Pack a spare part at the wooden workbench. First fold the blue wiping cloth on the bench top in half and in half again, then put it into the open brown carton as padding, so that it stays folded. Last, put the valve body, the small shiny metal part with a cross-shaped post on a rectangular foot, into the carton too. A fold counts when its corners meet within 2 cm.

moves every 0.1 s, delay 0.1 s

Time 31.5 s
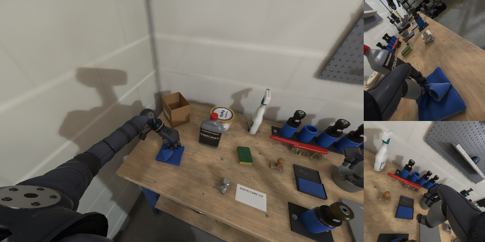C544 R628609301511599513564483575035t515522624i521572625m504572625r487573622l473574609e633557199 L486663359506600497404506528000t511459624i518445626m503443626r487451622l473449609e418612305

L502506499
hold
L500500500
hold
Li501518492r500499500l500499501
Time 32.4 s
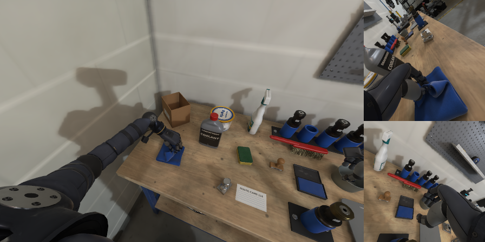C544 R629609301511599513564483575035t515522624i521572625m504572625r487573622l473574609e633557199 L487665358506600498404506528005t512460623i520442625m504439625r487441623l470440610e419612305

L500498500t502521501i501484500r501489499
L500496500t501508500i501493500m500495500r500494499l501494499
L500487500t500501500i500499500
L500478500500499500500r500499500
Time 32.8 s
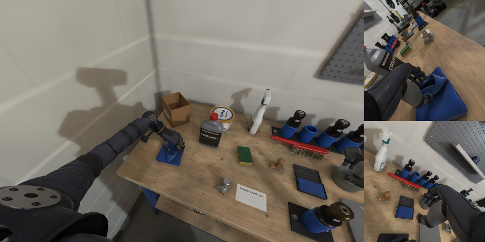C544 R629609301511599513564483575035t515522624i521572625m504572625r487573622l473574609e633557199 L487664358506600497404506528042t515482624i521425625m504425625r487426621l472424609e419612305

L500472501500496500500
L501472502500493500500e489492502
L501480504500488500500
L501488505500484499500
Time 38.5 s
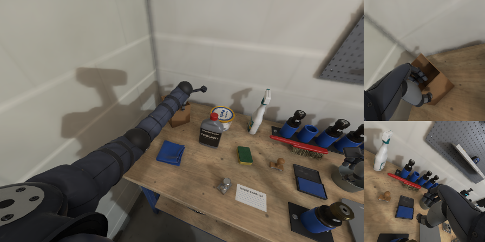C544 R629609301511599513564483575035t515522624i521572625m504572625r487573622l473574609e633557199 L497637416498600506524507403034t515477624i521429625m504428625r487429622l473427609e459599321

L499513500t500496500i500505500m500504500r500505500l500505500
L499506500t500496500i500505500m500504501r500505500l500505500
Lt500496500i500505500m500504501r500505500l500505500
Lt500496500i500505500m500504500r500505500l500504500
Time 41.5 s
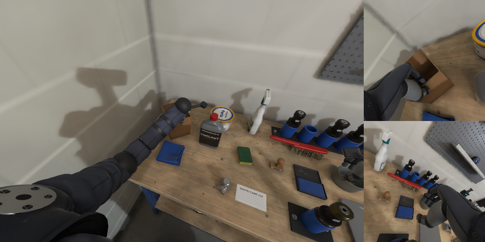C544 R628609301511599513564483575035t515522624i521572625m504572625r487573622l473574609e633557199 L496641391499600503523504403000t515463624i521449626m504449624r488452622l472451609e447615309

Lt500502500i500497501m500497500r500498500l500497500
Lt500502499i500496500m500496500r500496500l500496500
Lt500503499i500494500m500495500r500495500l499495500
Lt500512500i500485499m500488501r500482501l500481500
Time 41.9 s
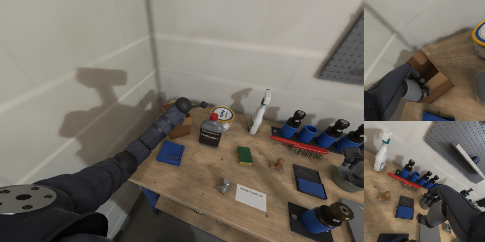C544 R628609301511599513564483575035t515522624i521572625m504572625r487573622l473574609e633558199 L496641391499600503523503403004t515466624i521448626m504446624r487450622l472448609e447615309

L500499500t500517500i500478499m500486500r500479501l499480501
Lt500512501i500482500m500487501r500484500
Li500490500m500489501r500492499l501490500
Lr500495499l501494499
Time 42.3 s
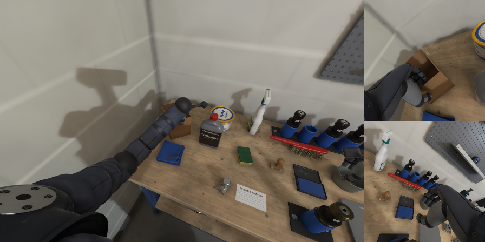C544 R629609301511599513564483575035t515522624i521572625m504572625r487573622l473574609e633557199 L496641391499600503523503403034t515480624i521429626m504433624r487431622l471429610e448615309

hold
hold
hold
hold
L500499500
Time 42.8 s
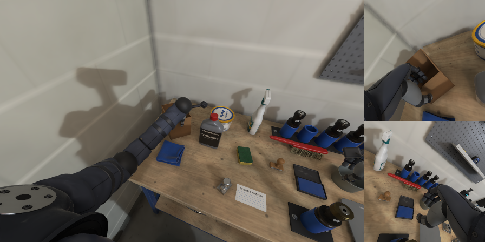C544 R629609301511599513564483575035t515522624i521572625m504572625r487573622l473574609e633557199 L496641391499600503523503403040t515481625i521426626m504426625r487426622l472423609e448615309

L500496500
L500488500
L499480499
L497478493500503500500
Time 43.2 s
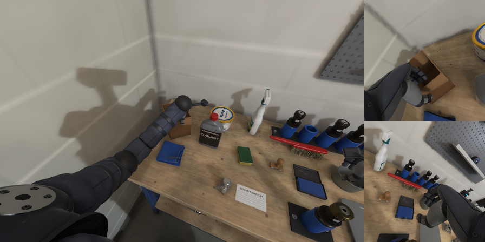C544 R629609301511599513564483575035t515522624i521572625m504572625r487573622l473574609e633557199 L496637391499600503523503403040t515481625i521426626m504426625r487426622l472423609e448614310

L495481486500508500500
L492489479499512500500
L490496474498514500500
L489499472498515500500
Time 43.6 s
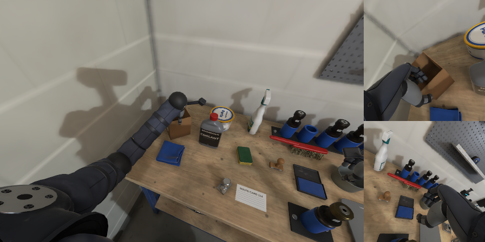C544 R628609301511599513564483575035t515522624i521572625m504572625r487573622l473574609e633557199 L494631384499600503510503400040t515481625i521426626m504426625r487426622l472423609e442615309

L490500472499516500500e469506488
L490501472499517500500
L490504472498516500500
L491512474498513500500
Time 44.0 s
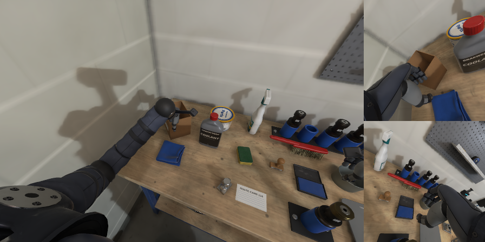C544 R628609301511599513564483575035t515522624i521572625m504572625r487573622l473574609e633557199 L489631371500600502485502401040t515481625i521426626m504426625r487426622l472423609e429618303

L492522477499510500500
L493530482499505500500
L495533487
L497531490
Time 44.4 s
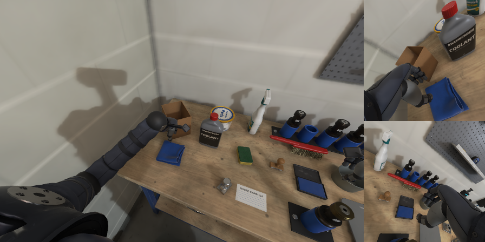C544 R629609301511599513564483575035t515522624i521572625m504572625r487573622l473574609e633557199 L486643362500600500473500404040t515481625i521426626m504426625r487426622l472423609e419622292

L497526492
L498520494
L499514496
L499507498
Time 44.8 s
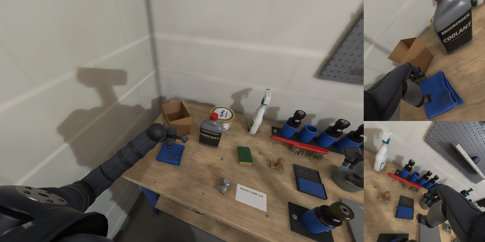C544 R629609301511599513564483575035t515522624i521572625m504572625r487573622l473574609e633557199 L485652359500600500473500404040t515481625i521426626m504426625r487426622l472423609e417624287

L499503499
hold
hold
hold
L500509500
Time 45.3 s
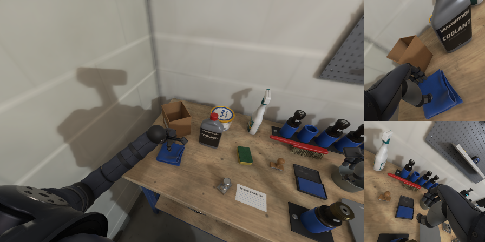C544 R629609301511599513564483575035t515522624i521572625m504572625r487573622l473574609e633557199 L485653359500600500473500404040t515481625i521426626m504426625r487426622l472423609e416624286

L500518500500501500500
L500524499
L500525500
L500523500
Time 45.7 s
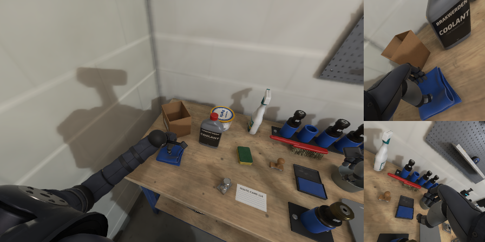C544 R629609301511599513564483575035t515522624i521572625m504572625r487573622l473574609e633557199 L485662359499600499472499404040t515481625i521426626m504426625r487426622l472423609e417625284

L500519500501500499500
L500514499
L499510499
L499506500
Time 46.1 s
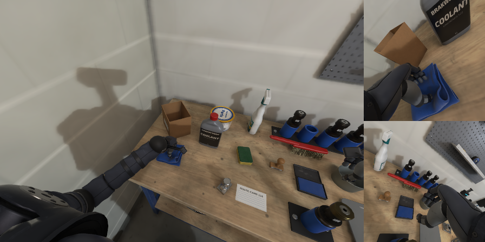C544 R629609301511599513564483575035t515522624i521572625m504572625r487573622l473574609e633557199 L485668359500600500472501404040t515481625i521426625m504426625r487426622l472423609e417626282

L500505500t500500499
Lm500499500
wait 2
Lt499499500i500499500r500499500
Lt500497500i500504500m500503500r500504500l500505500
Lt500496500i500505500m500504500r500505500
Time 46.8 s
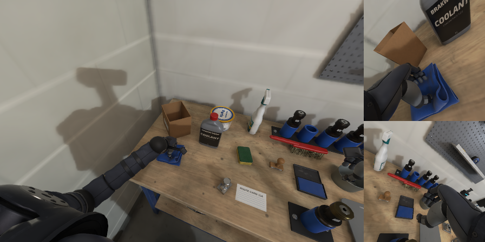C544 R629609301511599513564483575035t515522624i521572625m504572625r487573622l473574609e633557199 L485669359500600501473501404040t515481624i521426625m504426625r487426621l472423609e417626282

Ll500506500
L499505499t500496501i500505500m500504501r500505500l500505500
Li500505500m500504501r500505500l500505500
Lt500496500i500505500m500504500r500505500l500505500
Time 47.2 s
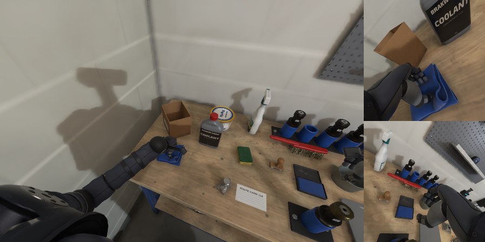C544 R629609301511599513564483575035t515522624i521572625m504572625r487573622l473574609e633557199 L485669359501600501472501404033t515479624i521431626m504431625r487431622l472430609e417626282

Lt500494500i500506500m500505500r500505500l500505500
Lt500493500i500506500m500505500r500505500l500505500
Li500506500r500505500l500505500
L499506499t500492499i500507499m500505500r500505500l500505500
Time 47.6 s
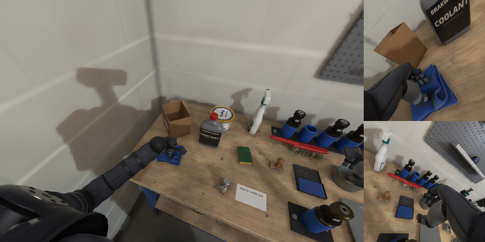C544 R629609301511599513564483575035t515522624i521572625m504572625r487573622l473574609e633557199 L485669359501600501472501404026t515476625i521435626m504435625r487436622l472436609e417626282

Lt500492499i500507499m500505500r500506500l501505500
Lt500492499i500507499m500505500r500506500l501505500
L499505499t501497499i500506499m500505500r500506500l500505500
Li500507499m500505500r500506499l500505500
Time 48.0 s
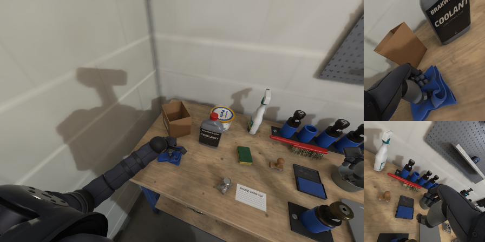C544 R629609301511599513564483575035t515522624i521572625m504572625r487573622l473574609e633557200 L485669359501600501472501404018t514473625i521441626m504440625r487443622l473443609e417626282

Li500501500m500505500r500507499l500505500
Lm500506500r500506499l500505500
L499506498m500506500r501506500l500505500
Lm500504500
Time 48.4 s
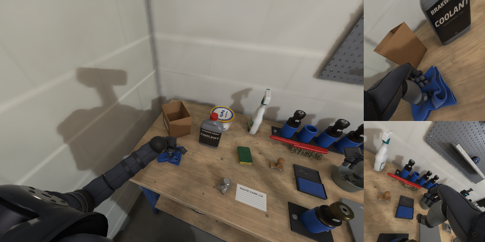C544 R628609301511599513564483575035t515522624i521572625m504572625r487573622l473574609e633557199 L485668359501600501472501404016t515474625i521442626m504445626r487449622l472449609e417626282

Lt501488498i500506498m500503498r501501500l500499500
Lt502480495i499511497m500505497
Lt502473492i499514495m501507496r500500499l500498500
Lr500501499
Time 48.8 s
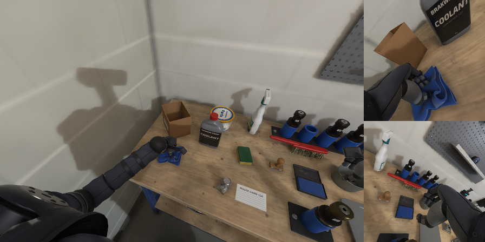C544 R628609301511599513564483575035t515522624i521572625m504572625r487573622l473574609e633557199 L485669359501600501472501404012t515472625i521444626m504446626r488450622l472449609e417626282

Li499513495r500502499l500501500
L499505499t503476492m500508497l500502500
Lr500503500
L499504499t503475492
L499495499
L499483499i500513495m501508496
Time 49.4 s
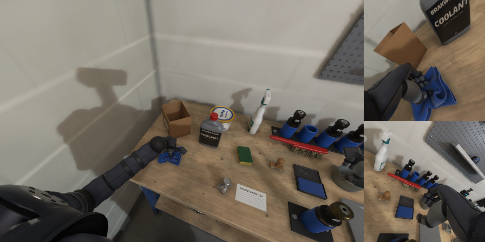C544 R628609301511599513564483575035t515522624i521572625m504572625r487573622l473574609e633557199 L485668359500600501472501404010t515470625i520445625m504446626r487451622l472451609e417626282

L499470500i500514495m501509496
L499460501
L500455501t502476492
L501453500
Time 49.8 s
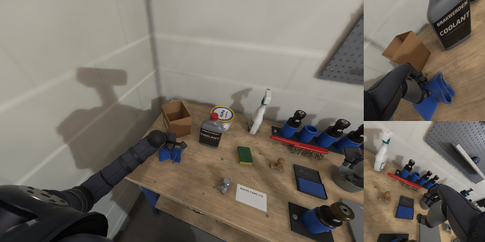C544 R629609301511599513564483575035t515522624i521572625m504572625r487573622l473574609e633557199 L485654359500600501473501404008t515469625i521446626m504446626r487452622l472451609e416624286

L501452501t502475492m500510496
L500451501t502475491i498514495
L500452502
L500454504499499500500t502474491
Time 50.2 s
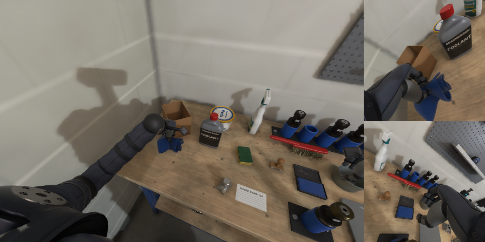C544 R629609301511599513564483575035t515522624i521572625m504572625r487573622l473574609e633557199 L485633359500600501473501404008t515469625i520446626m503447627r487452622l472451609e419620295

L501464509498494500500t503474491i500515494m502510495
L502477513498488501500
L502487517497484501500m502511495
L502492519497483500500
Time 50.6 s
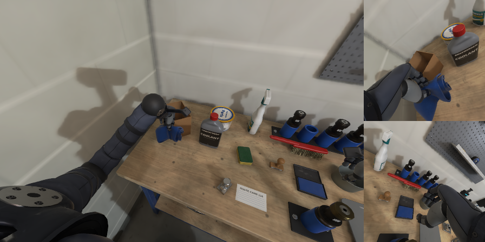C544 R629609301511599513564483575035t515522624i521572625m504572625r487573622l473574609e633557199 L485619363500600498485498401007t515469625i522448626m504447627r487452622l472451609e427616305

L502494519498483500500
L501495519498483500500
L501495519497483500500
L502495519497484501500
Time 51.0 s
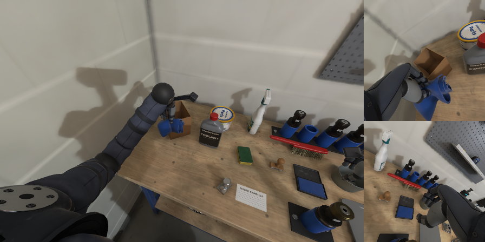C544 R629609301511599513564483575035t515522624i521572625m504572625r487573622l473574609e633557199 L486616372501600494511494401007t513469625i523448626m505447627r487452622l472451609e437612311

L502496522498484501500
L503497526498485500500
L504499535499490500500e516481516
L503501544
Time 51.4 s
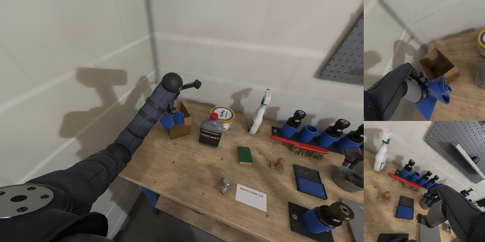C544 R628609301511599513564483575035t515522624i521572625m504572625r487573622l473574609e633557199 L487615381502600491531490406006t512469625i523449626m505447627r487452622l472451609e444608316

L503503545
L504504541
L503503535
L503502529
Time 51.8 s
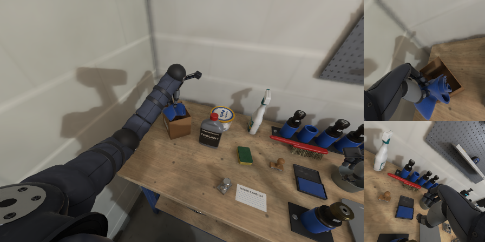C544 R629609301511599513564483575035t515522624i521572625m504572625r487573622l473574609e633557199 L489616401502599490535490407006t512469625i523449626m505447627r487452622l472451609e452596324

L502501521
L501501514
L500501508
L500500504
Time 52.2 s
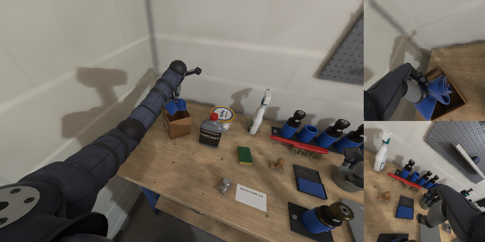C544 R628609301511599513564483575035t515522624i521572625m504572625r487573622l473574609e633557199 L490617410502600490535490407006t512469625i523449626m505447627r487452622l472451609e455591326

hold
hold
L500500500
hold
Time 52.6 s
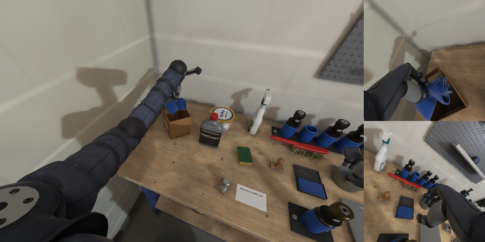C544 R629609301511599513564483575035t515522624i521572625m504572625r487573622l473574609e633557199 L490617411502600491535491407006t512469625i523449626m505447627r487452622l472451609e456591326

hold
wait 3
L498510501
L496521501501501499500
L496531501
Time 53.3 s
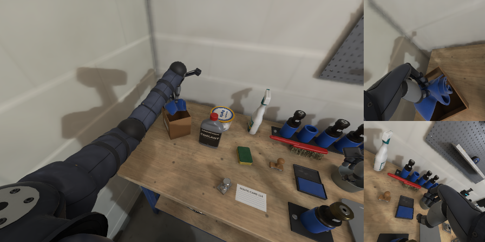C544 R628609301511599513564483575035t515522624i521572625m504572625r487573622l473574609e633557199 L489620411502600491534491407006t512469625i523449626m505447627r487452622l472451609e455591326

L497535501
L499539500
L501541499
L502541499
